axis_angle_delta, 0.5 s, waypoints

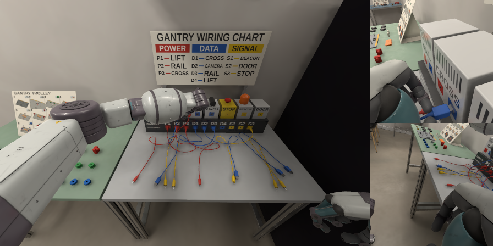R 304 -409 146, -23 13 -96, 50 87 0, 12, tips 24 36 133, 26 81 136, 8 54 93. L 871 47 136, 45 -2 -89, -5 -100 0, 1, tips 24 -42 133, 27 -72 136, 9 -56 79. Base. Head 0 37. Camera 203 0 605, 80 0 -60, 0 -100 0

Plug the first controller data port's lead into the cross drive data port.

right position: 0.0 0.0 0.0; gripper: 1.1; thumb: 0.0 -0.1 0.0; index: 0.0 -0.2 -0.1; middle: 0.0 0.0 0.0
left position: 1.4 0.0 0.0; rotation: 0.12 0.37 -0.92 0.2; gripper: 0.0; thumb: 0.2 -1.5 -0.8; index: 0.3 1.5 -0.9; middle: 0.0 0.0 0.0
base: 0.0 -0.1 0.0
head: -0.2 0.0
